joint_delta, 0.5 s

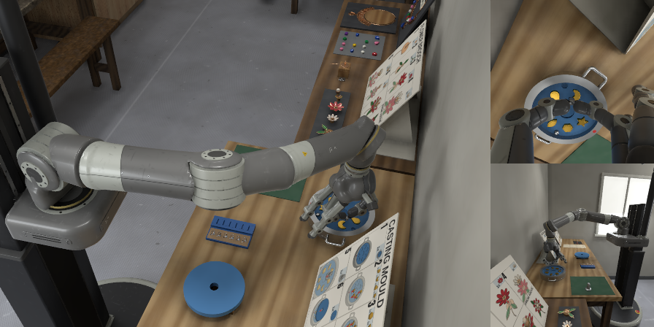R joints 12 79 70 69 136 -91 49, 703 237 61, -2 0 -100, -86 -51 1, 4, tips 0 -16 158, 30 110 169, 0 12 160, -30 108 169. Torso joints 780. Camera 658 -706 1122, -17 70 -69, 97 23 -1

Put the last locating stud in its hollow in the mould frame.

R492533513456468491436496t500501499i500500500m500497499r500500500
